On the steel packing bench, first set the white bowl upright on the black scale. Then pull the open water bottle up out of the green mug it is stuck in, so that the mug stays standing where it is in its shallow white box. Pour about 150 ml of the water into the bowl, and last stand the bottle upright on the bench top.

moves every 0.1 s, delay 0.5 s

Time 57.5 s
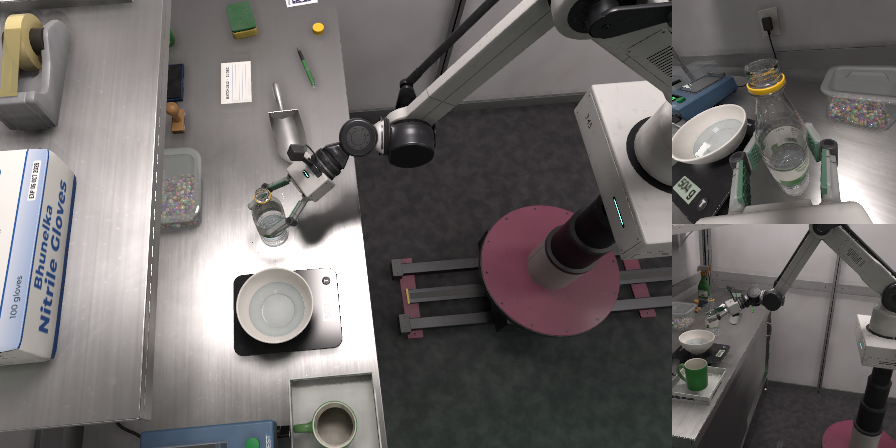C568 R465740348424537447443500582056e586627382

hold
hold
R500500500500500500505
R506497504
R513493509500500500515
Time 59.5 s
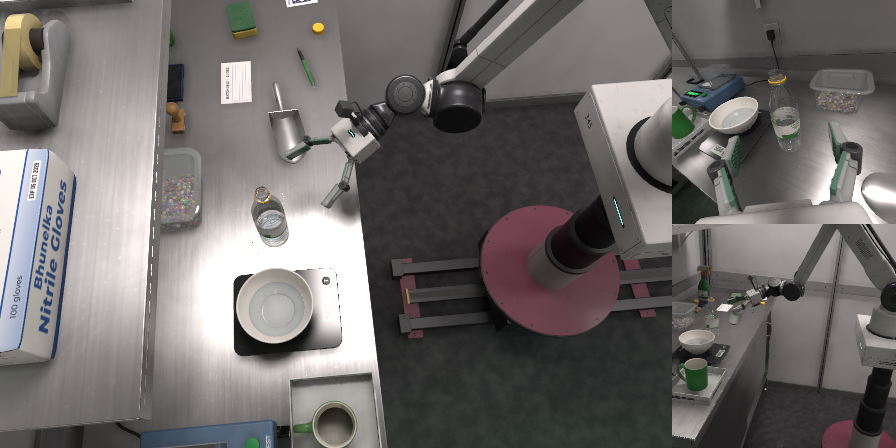C568 R487729363424537447443500582114e600611390

hold
hold
hold
hold
hold
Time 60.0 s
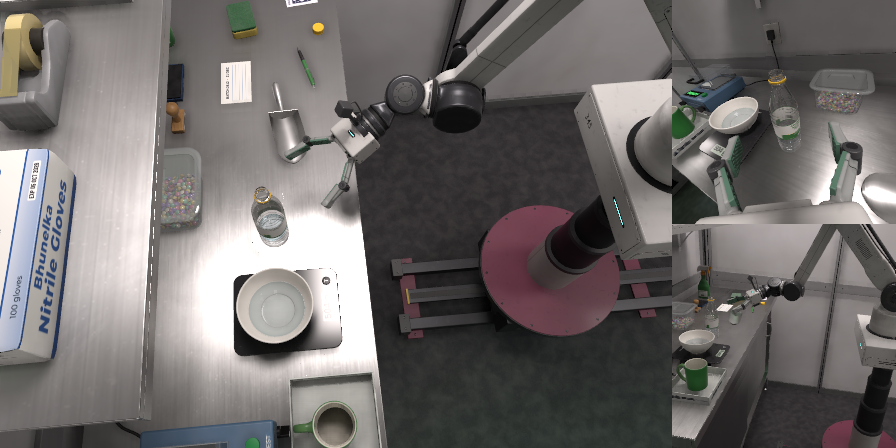C568 R487729363424537447443500582114e600611390

hold
hold
hold
hold
hold
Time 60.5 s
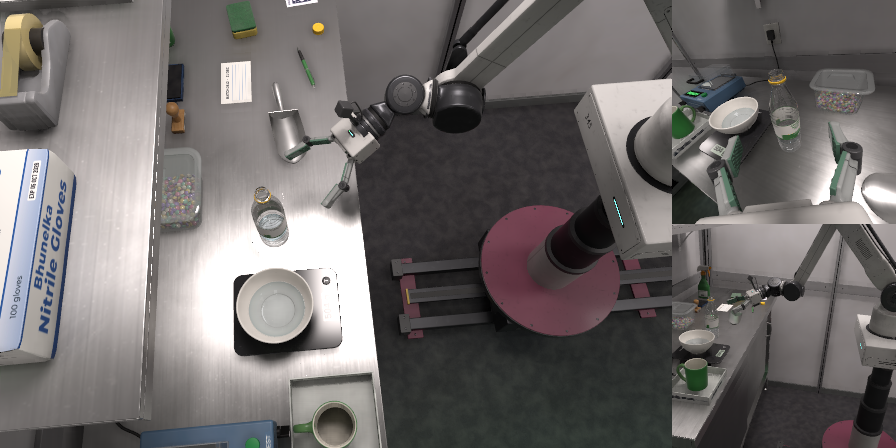C568 R487729363424537447443500582114e600611390

hold
hold
hold
hold
hold
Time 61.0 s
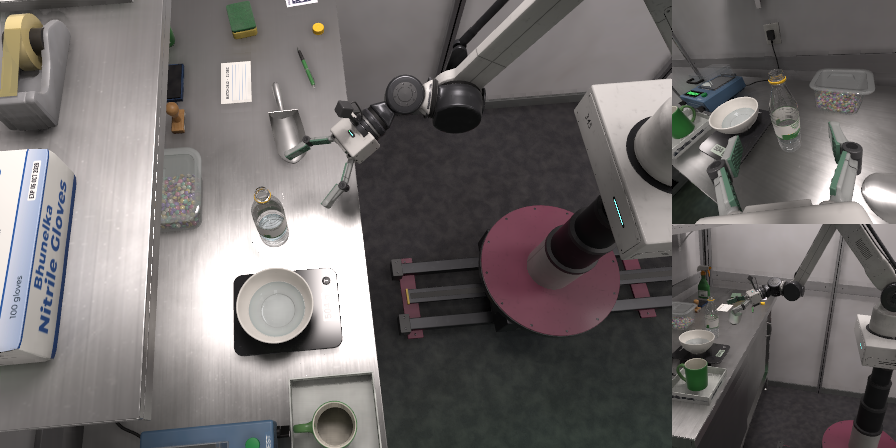C568 R487729363424537447443500582114e600611390

done
